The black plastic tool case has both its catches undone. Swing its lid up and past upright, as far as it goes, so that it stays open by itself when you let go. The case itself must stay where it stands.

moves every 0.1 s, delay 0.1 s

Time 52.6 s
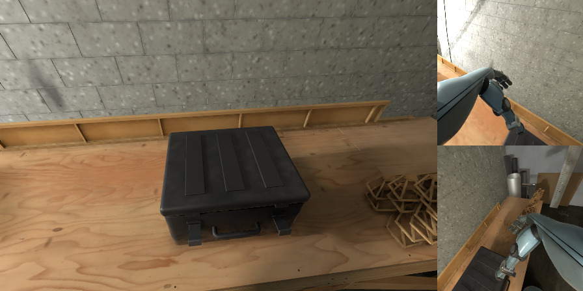C541 R559485309448568552585539534108t516523626i525655627m507655627r489656622l472656603e595482232 L448491332559561554570495429108t516477626i525345627m507345627r489344622l472344603e388502262

hold
L503504502500501501500
L507509505501502503500
L512517509502503505500
L518525513503505506500
L522533516504506508500
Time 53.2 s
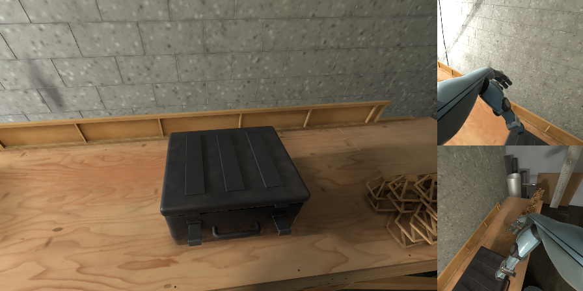C541 R559485309448568552586539534108t516523626i525655627m507655627r489656622l472656603e595482232 L453498336557563553567502426108t516477626i525345627m507345627r489344622l472344603e388504265

L526539517505507510500
L528541517505508511500
L528542516505509511500
L527544514505509511500e508518521
L527545512505508511500e510519523
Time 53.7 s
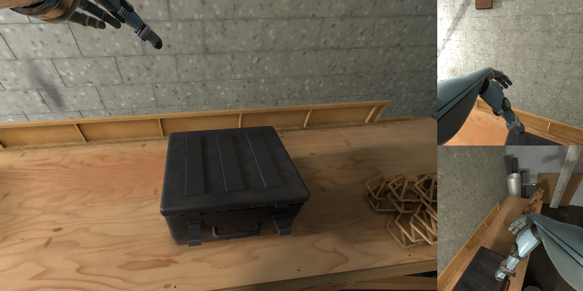C541 R559485309448568552586539534108t516523626i525655627m507655627r489656622l472656603e595482232 L467521345551569551553522418108t516477626i525345627m507345627r489344622l472344603e392513277

L527545510506509512500e512521523
L526545508506509512500
L525546506505509512500
L525547503505509512500
L524547499506509512500e512530517
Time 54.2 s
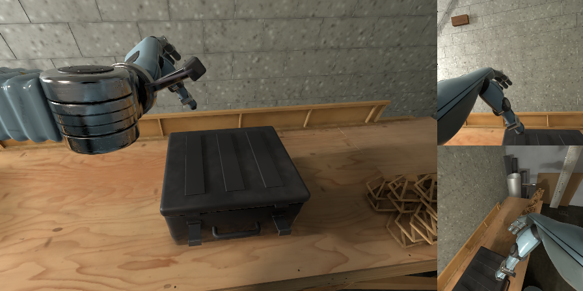C541 R559485309448568552586539534108t516523626i525655627m507655627r489656622l472656603e595482232 L481547349542575551531541414108t516477626i525345627m507345627r489344622l472344603e398528289

L522547495506509512500e514529514
L521547492506509512500e512529512
Re499500500 L520548489505509512500e512529510
L518548485505509512500e513528508
L516547480505509512500e511530505
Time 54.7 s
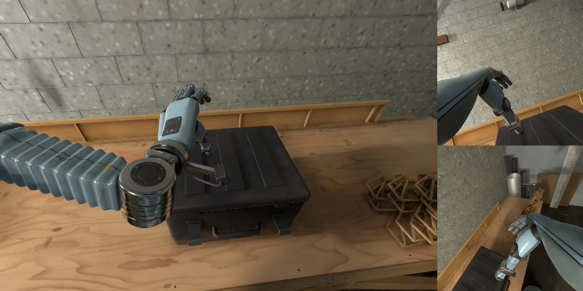C541 R559484309448568552586539534108t516523626i525655627m507655627r489656622l472656603e594482232 L492574344532578553505555417108t516477626i525345627m507345627r489344622l472344603e406543296

L514546476505509512500e509529503
L513544474505508511500e511530502
L511540473504508510500e509527500
L508535474503507509500e509523499
L505528477502505507500e508519499
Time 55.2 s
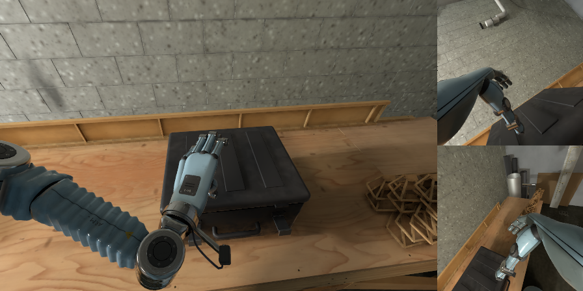C541 R559485309448568552585539534108t516523626i525655627m507655627r489656622l472656603e595482232 L498597330524579557480561424108t516477626i525345627m507345627r489344622l472344603e411559296

L504522481502504505500e507515499
L503516486501503504500e504511498
L502511491500502503500e503508498
L500506495500501502500
hold
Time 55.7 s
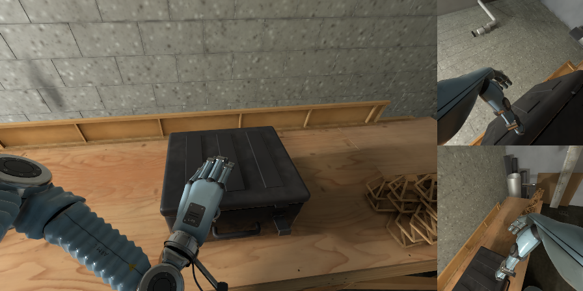C541 R559485309448568552585539534108t516523626i525655627m507655627r489656622l472656603e595482232 L499605323521579558472562426108t516477626i525345627m507345627r489344622l472344603e414565296

hold
hold
L501507501
L503516502
L505525504500501500500e507513498
L506530506e508513499
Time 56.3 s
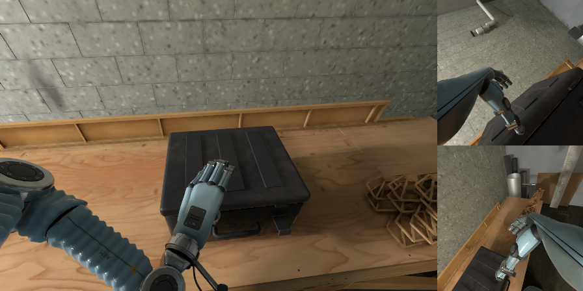C541 R559485309448568552586539534108t516523626i525655627m507655627r489656622l472656603e595482232 L500610324522579558472562426108t516477626i525345627m507345627r489344622l472344603e415569295

L504528510500501500500e507511498
L503524512e505508499
L501516514
L500508514
L499503512
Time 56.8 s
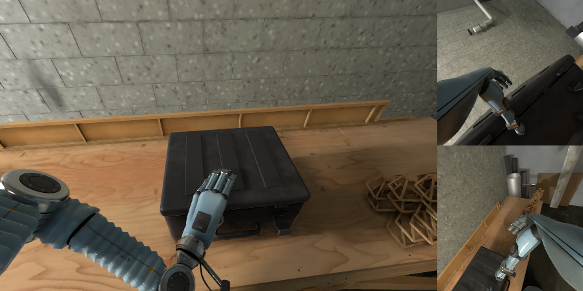C541 R559485309448568552585539534108t516523626i525655627m507655627r489656622l472656603e595482232 L502622330522579557471562427108t516477626i525345627m507345627r489344622l472344603e418573294

L499501508
L499500506
L499499504
L499497501
L500495500
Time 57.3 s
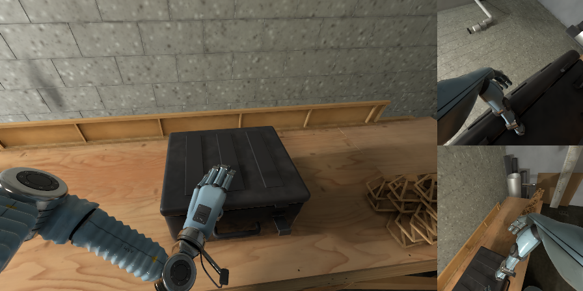C541 R559485309448568552586539534108t516523626i525655627m507655627r489656622l472656603e595482232 L501623334522579557471561426108t516478626i525345627m507345627r489344622l472344603e417572295

L500493501e500494503
L499490501501500499500e500493503
L499486501
L499483502501499500500
L499478503
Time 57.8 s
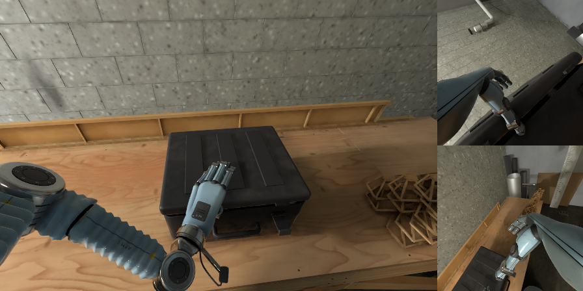C541 R559485309448568552585539534108t516523626i525655627m507655627r489656622l472656603e595482232 L501618334523578558472562427108t517478626i525345627m507345627r489344622l472344603e416568296

L499475503501499500500t499499500e497486504
L499474504502499499500e498484505
L499476505502499500500
L499481505501499500500
L499486504t498500500
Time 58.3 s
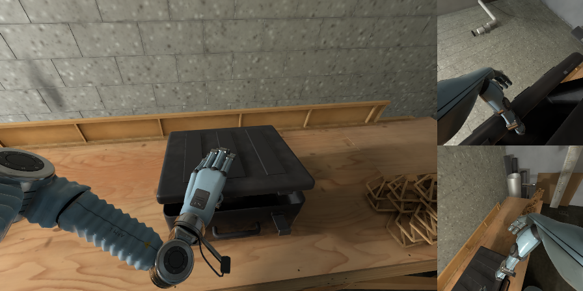C541 R559485309448568552586539534108t516523626i525655627m507655627r489656622l472656603e595482232 L501606336522578559474563427108t517477626i525345627m507345627r489344622l472344603e415562298

L499492503501499500500
hold
hold
Lt499498500
L499498502
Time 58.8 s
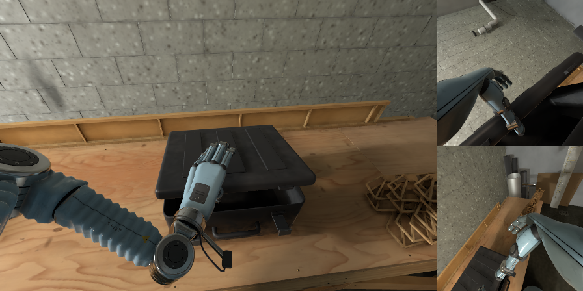C541 R559485309448568552585539534108t516523626i525655627m507655627r489656622l472656603e595482232 L501603336521577560475563427108t516478626i525345627m507345627r489344622l472344603e415561298

L499492504
L498483506e498487502
L498474509501499500500e498480504
L498468512501498500500t498501500e498477504
L497461517501498500500e495470503
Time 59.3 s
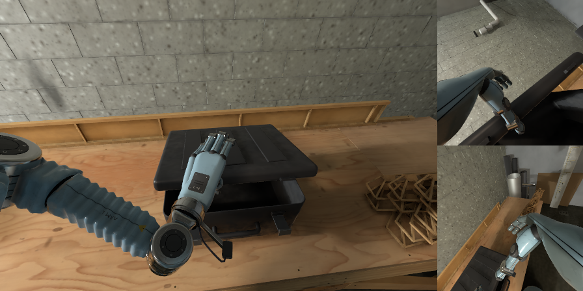C541 R559485309448568552585539534108t516523626i525655627m507655627r489656622l472656603e595482232 L500593339521577560476564427108t516477626i525345627m507345627r489344622l472344603e413553299

L496456522501497500500t499499500i500505500m500505500r500505500l500503502e494466502
L494456526501497500500t500499500e494463500
Re499500500 L493458529501497501500i500510500m500510500r500510500l500505502e493463498
L492460532500497501500t500499500i500504500m500500501r500506500l500504501e492465495
L491464535498497501500t499495501i500500501m500499500e495467494
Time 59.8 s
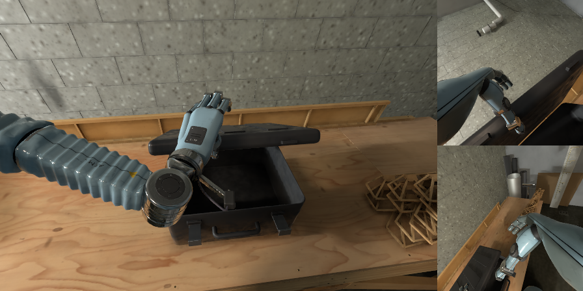C541 R559484309448568552585539534108t516523626i525655627m507655627r489656622l472656603e594482232 L498570352517578560479563425106t517476626i525354627m506353628r489354622l472351606e410534299

L491466539497497501500t499490502i500502502m500500501e497469494
L492468543497497501500t499488502i500506502m500504500e501473496
L493472546496497501500t500485502i499510502m500505501e502477497
L492475549496497501500e507480499
L492479552495497501500t500492501m500502500e512483502
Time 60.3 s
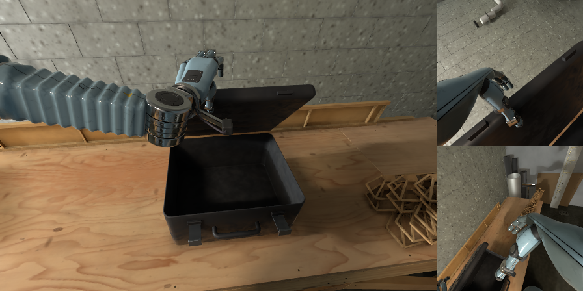C541 R559485309448568553586539534108t516523626i525655627m507655627r489656622l472656603e595482232 L494555375512583554483556419087t517462630i524362630m506355629r489354622l472351606e411519297

L492481553494497502500t500496500i500501501m500501500e517485505
L493484554494497502500t500497500e522488508
L493488553495496501500t500497500i500502501m500501500e526492510
L494493550496497500500t500493499i500509499m500508500r500503500l500504500e527498511
L494497547498497500500t500492498i500507499r500507500l500507500e528504512
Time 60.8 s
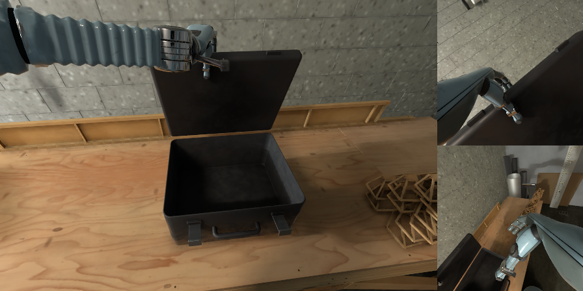C541 R559485309448568553586539534108t516523626i525655627m507655627r489656622l472656603e594482232 L490547403507589544486545412076t517456629i524366631m506359628r489355622l472353606e424513301

L494501542500497500500t500494501r500507500l500506500
L495504537502497500500t500494502i500509498m500510499r500511500l500510500
L496508532t500488500i500511498m500511499r500509500
L497510528502498500500t499506498i501495498m500500499r500502500l500502499
L497510523503498500500t499506498i501492499m500498500r500501500l500501499
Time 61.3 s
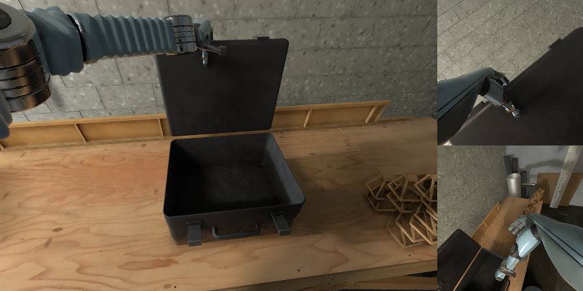C541 R559485309448568552586539534108t516523626i525655627m507655627r489656622l472656603e595482232 L487550423506589545490545411055t517445629i524376628m506372627r489368622l472365606e438520307

L498510519t500500498i501500499m500505500r500508500l500506500
L499509515502499500500t500507499i500494499m500496500r500497500l500497500
L499508511502499501500t500509499i500491499m500492500r500493500l500493500
L499507508502499501500i500488499r500491500
L499505505502499500500t500505500i500492500l500497500
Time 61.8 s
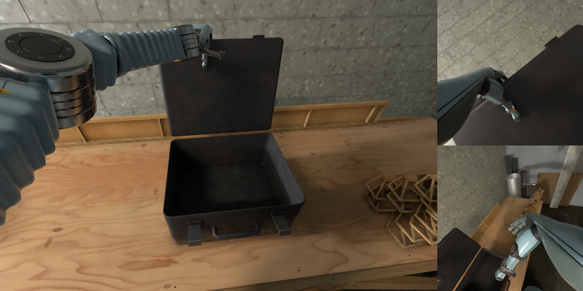C541 R559485309448568552586539534108t516523626i525655627m507655627r489656622l472656603e594482232 L486554431505588548492548413078t516457628i525362627m506364628r489363622l472360606e447527309

L500502502i500496500
Li500499500m500499500
Li500502500
hold
Lt500507499i500496501m500492500r500492500l500492500
L500497500t500509501i500491500m500489500r500490500l500489500
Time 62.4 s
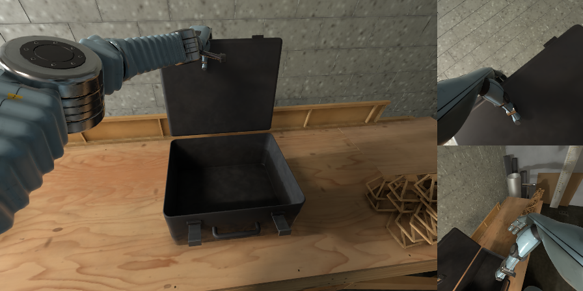C541 R559485309448568552585539534108t516523626i525655627m507655627r489656622l472656603e595482232 L486554432505587549492549413086t516461627i525357627m506360628r489360623l472356606e448528309

L500492500i500494500m500494499r500494500l501497500
L500484498t500512499i500489500m500489500r500489500l501496498
L500477496t500512498i500493501m500491500r500491500l500497499e499482498
L500473492t500509498i500497500l500496499
L501473486501500500500
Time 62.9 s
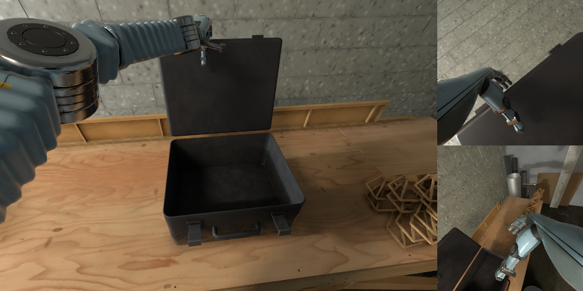C541 R559485309448568552585539534108t516523626i525655627m507655627r489656622l472656603e594482232 L487545430505587549492549413108t516477627i525344628m507345628r489345623l472346605e447522308

L501477476502500500500r500499500l500498498
L499483466502500500500t500500499
L499489456502500500500t500499500
L499495450503501500500l500499500e460486485
L499501448503501499500l500501501e463490484
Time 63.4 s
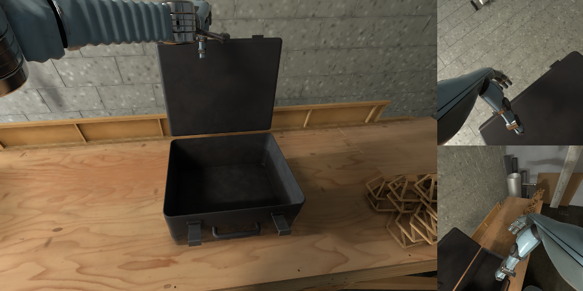C541 R559485309448568552585539534108t516523626i525655627m507655627r489656622l472656603e595482232 L487536411505584554492554416108t516477626i525345627m507345627r489344623l472344603e427512302

L499505451502500499500l500500501e471493486
L499507459501500500500
L499508468
L499507478500500500500l500499500
L499505486l500501501
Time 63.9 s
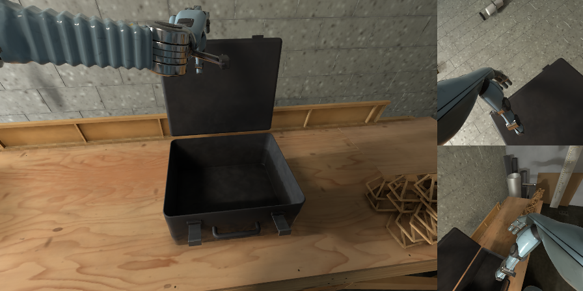C541 R559485309448568552585539534108t516523626i525655627m507655627r489656622l472656603e595482232 L486539391505582557493558419108t516477626i525345627m507345627r489344623l472345603e416511297

L499502493l500501501
L500501498l500499500
hold
hold
hold
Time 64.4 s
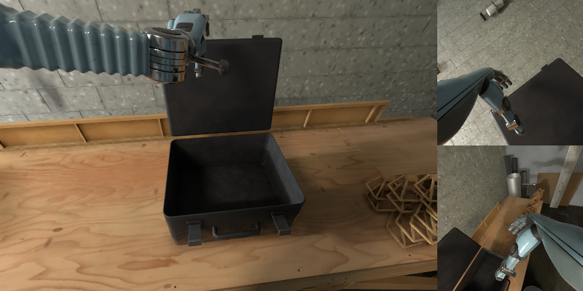C541 R559485309448568552585539534108t516523626i525655627m507655627r489656622l472656603e595482232 L486540389505582557493557418108t516477626i525345627m507345627r489344623l472345604e415511296

hold
hold
hold
hold
hold
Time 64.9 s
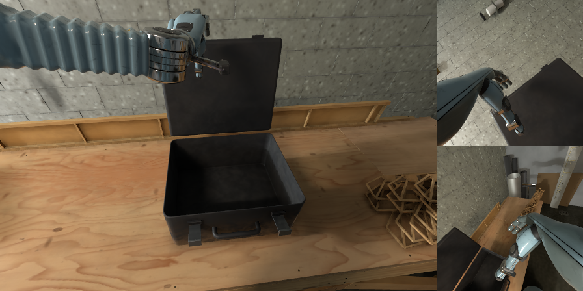C541 R559485309448568552586539534108t516523626i525655627m507655627r489656622l472656603e595482232 L486540389505582557493557418108t516477626i525345627m507345627r489344623l472346604e415511296

hold
hold
hold
hold
hold
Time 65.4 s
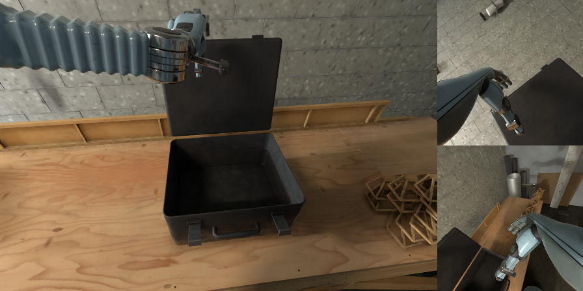C541 R559485309448568552586539534108t516523626i525655627m507655627r489656622l472656603e595482232 L486540389505582557493557418108t516477626i525345627m507345627r489344623l472346604e415511296

done
